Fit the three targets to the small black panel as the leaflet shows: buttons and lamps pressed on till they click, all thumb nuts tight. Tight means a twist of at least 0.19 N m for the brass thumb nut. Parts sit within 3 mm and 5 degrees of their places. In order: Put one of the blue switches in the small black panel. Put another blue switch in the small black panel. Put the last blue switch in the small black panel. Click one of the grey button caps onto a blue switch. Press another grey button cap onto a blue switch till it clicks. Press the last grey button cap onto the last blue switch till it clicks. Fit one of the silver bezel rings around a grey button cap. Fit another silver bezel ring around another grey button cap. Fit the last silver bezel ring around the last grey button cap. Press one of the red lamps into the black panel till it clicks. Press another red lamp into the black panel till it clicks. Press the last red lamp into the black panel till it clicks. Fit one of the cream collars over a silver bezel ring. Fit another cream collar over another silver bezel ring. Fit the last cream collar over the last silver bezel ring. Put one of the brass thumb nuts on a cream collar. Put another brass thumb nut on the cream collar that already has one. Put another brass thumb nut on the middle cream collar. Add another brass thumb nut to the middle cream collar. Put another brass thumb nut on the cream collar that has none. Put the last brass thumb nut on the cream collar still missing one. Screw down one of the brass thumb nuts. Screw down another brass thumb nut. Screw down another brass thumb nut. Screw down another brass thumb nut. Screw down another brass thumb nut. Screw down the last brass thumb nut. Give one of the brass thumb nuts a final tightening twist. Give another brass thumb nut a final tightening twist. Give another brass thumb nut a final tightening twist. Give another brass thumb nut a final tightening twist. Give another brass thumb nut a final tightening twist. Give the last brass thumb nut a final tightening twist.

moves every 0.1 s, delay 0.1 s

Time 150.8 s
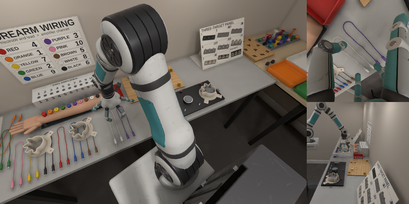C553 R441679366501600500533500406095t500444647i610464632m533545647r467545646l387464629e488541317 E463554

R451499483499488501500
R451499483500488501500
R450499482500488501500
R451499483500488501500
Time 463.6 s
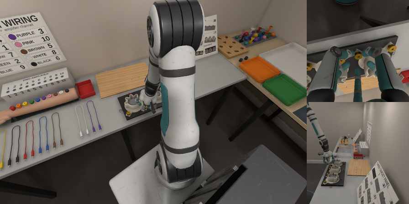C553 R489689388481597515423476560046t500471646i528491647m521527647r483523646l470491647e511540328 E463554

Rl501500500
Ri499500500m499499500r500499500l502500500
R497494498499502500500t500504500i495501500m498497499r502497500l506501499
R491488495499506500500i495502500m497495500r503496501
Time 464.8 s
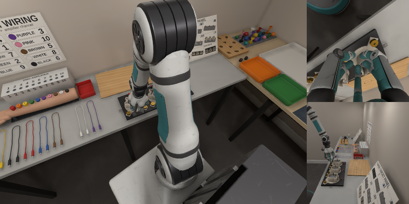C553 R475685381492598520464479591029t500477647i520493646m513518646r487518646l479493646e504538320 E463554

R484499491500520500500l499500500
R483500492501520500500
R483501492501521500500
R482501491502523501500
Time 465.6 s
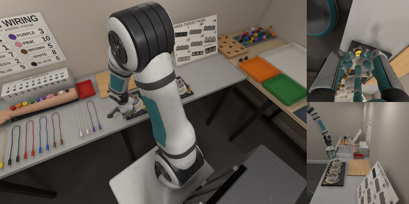C553 R462688375503597524512476596030t500477647i521493646m514519646r486519647l478493646e493540319 E463554

hold
hold
R502507501500498500500
R502515503500496500500
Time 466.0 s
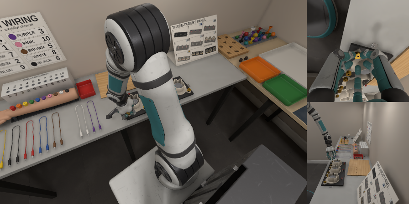C553 R462689375503597523513476596030t500477647i521493646m514519646r486519647l478493646e493541321 E463554

R502516503500494500500
R502511502500494500500
R502506501501496500500
R502503501t500502500i499501500m499499500r501499500l501500500
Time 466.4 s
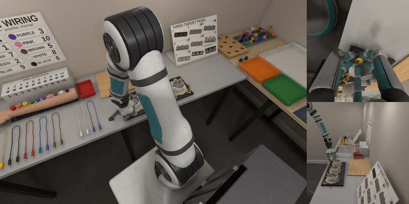C553 R462695376502597524505476597030t500477647i521493646m514519646r486519647l478493646e490544325 E463554

R502501501t500506500i496502500m497496500r503496500l505502500
R502500502t500509500i492503500m495494500r505493500l508503500
Rt500506500i491503500m494492500r506491500l510503500
Rt500501499i499500500m500501500r503496500l503501500
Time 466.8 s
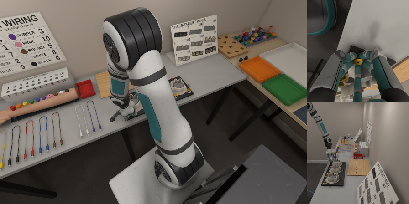C553 R462696377501597524504476597022t500482648i518494647m512516647r489515647l482494647e490544325 E463554

Rt500508496i492502495m495493495r505494495l508503495
Rt500518489i478507485m486482485r513482485l522507484
Rt500527483i466511474m479472475r520473474l533511474
Rt500528481i464511471m478471472r521471471l534511471
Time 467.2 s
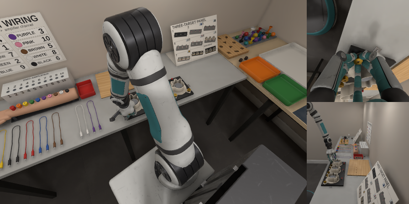C553 R463696377501597524504476597019t500483647i517495647m511514646r490514647l484495646e490544325 E463554

R501499500500501500500i465510472r521471472
R501499501500508500500l532512473
R500499501501515500500l530515475
R500499500501518500500t500526482
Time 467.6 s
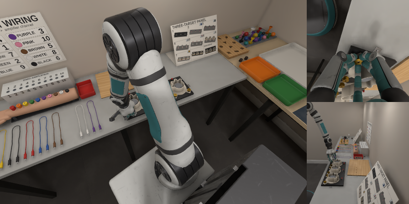C553 R462696377503597524512476596018t500484646i516495646m512513646r491514646l486493645e489545326 E463554

R500499501501518500500
R500499501501518500500m476473472r519469471l530513475
R500499501501519500500
R500499501501519500500
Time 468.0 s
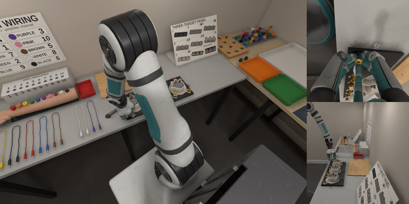C553 R462696377510597523536475590018t500484646i516494646m513512646r492515646l486495645e487546326 E463554

R500499501501519500500m474474472r518469471
R500499501501519500500
R500499502501519499500t501526482i466512471m473475472r516468471l530511475
R501500502501519499500t501526482i466513471m472476472r514469473
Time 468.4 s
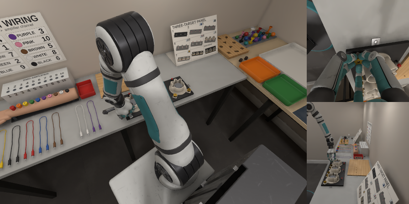C553 R462696377516597520559474576014t500484646i515493646m513510644r496513644l486496645e485547326 E463554

R501501502501518500500t501526482i468514472m474480477r511471477l532509475
R502501501500512500500t501526482i470515473r511470476l534507473
Rt501525483i472516475m475482478r511469475l537504472
Rt501525483i473516476m474482477r510468474l538503471
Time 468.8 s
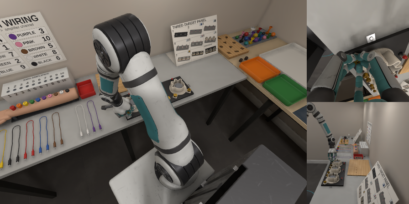C553 R462696377521596518573472562013t500486645i511492644m511508644r495514645l483498646e484548327 E463554

Rt501524483i474517476r510467474l537502471
R501499500500500500500t501524483m473483478r509467474l537502472
hold
Rt501524484i475518477r509466473l538501471
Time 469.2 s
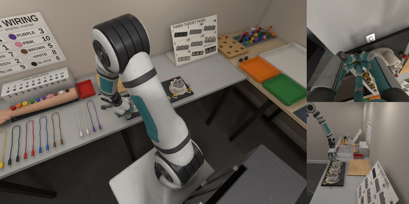C553 R461695377522596519573472563012t500486645i511493644m510509644r494514645l482498647e484548327 E463554

hold
R501499500500500500500t501524484i476518478m473484477r509465472l539500470
hold
Rt501523484i477516480r509464471
